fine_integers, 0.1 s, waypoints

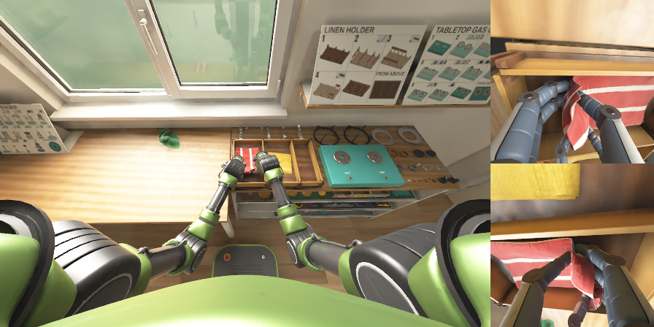R 584 -63 819, 14 20 -97, -99 2 -14, 1, tips 0 -6 146, 12 11 148, -12 13 148. L 554 27 823, 15 -8 -99, 99 -2 15, 0, tips 0 5 146, 12 -13 148, -12 -11 148. Base. Head 0 58. Camera 102 0 1646, 53 0 -85, 0 -100 0
58363,-6277,81856,-20444,20511,688,84,0,-560,14632,1152,1121,14813,-1151,1348,14790,55394,2744,82347,21303,20851,724,0,0,453,14645,1152,-1260,14771,-1151,-1146,14828,0,0,0,-13,10129

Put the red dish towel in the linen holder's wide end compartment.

58109,-6392,81977,-20719,20671,992,0,0,2540,12532,1152,-1781,13359,-1151,-1352,13390,55132,2646,82272,21564,21131,345,0,0,-2647,12545,1151,1477,13375,-1152,1714,13344,17,-51,-2,22,10125
